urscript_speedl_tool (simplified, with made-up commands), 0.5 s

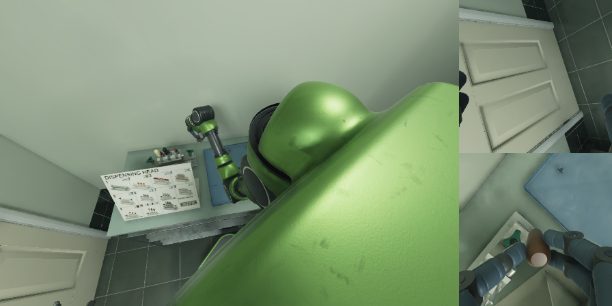R -181 665 577, -3 99 12, 87 8 -48, 15, tips 0 -16 145, 12 16 146, -12 16 147. L -570 809 -163, -65 71 28, 65 71 -27, 126, tips 0 75 145, 12 -74 147, -12 -74 147. Base. Head -52 55. Camera 919, 0 82 57, 100 0 0

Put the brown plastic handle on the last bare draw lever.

right: speedl(in_tool([-0.131, -0.115, -0.016, -0.14, -0.11, -0.29]), a=5)
right: rq_move(254)
right: set_thumb([0.000, 0.000, 0.000])
right: set_index([0.000, 0.000, 0.000])
right: set_middle([0.000, 0.000, 0.000])
left: speedl(in_tool([-0.001, 0.000, 0.000, 0.00, 0.00, 0.00]), a=5)
left: rq_move(0)
left: set_thumb([0.000, 0.000, 0.000])
left: set_index([0.000, 0.000, 0.000])
left: set_middle([0.000, 0.000, 0.000])
set_base([0.000, 0.000, 0.000])
set_head([0.00, 0.00])
